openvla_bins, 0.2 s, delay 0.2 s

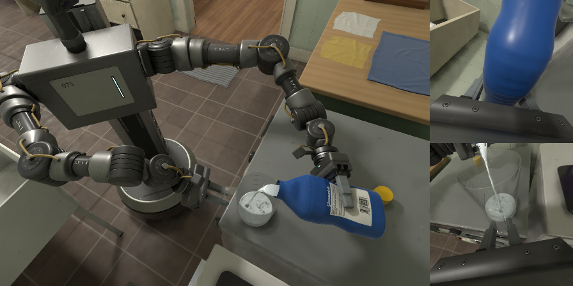R 28 158 672, 82 41 39, -15 82 -54, 22. L 291 152 546, -3 83 -55, -10 55 83, 61. Camera 721, -7 -56 -82

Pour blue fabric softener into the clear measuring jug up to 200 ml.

128 128 128 128 128 128 1 128 128 128 130 127 129 119
